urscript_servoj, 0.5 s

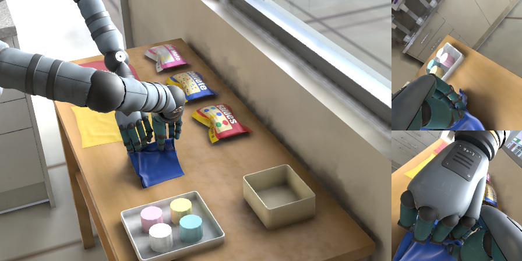R joints 75 33 -109 74 -48 35 112, 461 -58 69, -4 9 -100, 18 98 8, 0, tips 16 34 123, 21 47 125, 5 44 124, -13 47 122, -27 49 109. L joints 97 7 -143 89 12 12 65, 388 -54 73, 11 -6 -99, 18 98 -4, 0, tips 14 -42 125, 21 -54 124, 3 -50 127, -13 -47 122, -28 -49 109. Torso joints 809. Camera 110 -1394 940, 27 81 -52, 93 -35 -6
servoj([1.3148, 0.5826, -1.9105, 1.2851, -0.8414, 0.6165, 1.9512]) # right
rq_move(255) # right
set_thumb([0.016, 0.034, 0.123]) # right
set_index([0.021, 0.047, 0.125]) # right
set_middle([0.005, 0.044, 0.124]) # right
set_ring([-0.013, 0.047, 0.122]) # right
set_little([-0.027, 0.049, 0.109]) # right
servoj([1.6852, 0.1189, -2.5020, 1.5502, 0.2057, 0.2047, 1.1265]) # left
rq_move(255) # left
set_thumb([0.014, -0.042, 0.125]) # left
set_index([0.021, -0.054, 0.124]) # left
set_middle([0.003, -0.050, 0.127]) # left
set_ring([-0.013, -0.047, 0.122]) # left
set_little([-0.028, -0.049, 0.109]) # left
set_torso([0.809])

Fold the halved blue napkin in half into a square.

servoj([1.4508, 0.8142, -1.9220, 1.4857, -0.8501, 0.7127, 1.9720]) # right
set_thumb([0.019, 0.060, 0.112]) # right
set_index([0.018, 0.030, 0.116]) # right
set_middle([0.005, 0.039, 0.121]) # right
set_little([-0.027, 0.050, 0.109]) # right
servoj([1.8761, -0.0450, -2.4707, 1.6216, 0.3036, 0.1795, 1.2791]) # left
set_thumb([0.016, -0.058, 0.119]) # left
set_index([0.021, -0.049, 0.123]) # left
set_middle([0.005, -0.043, 0.123]) # left
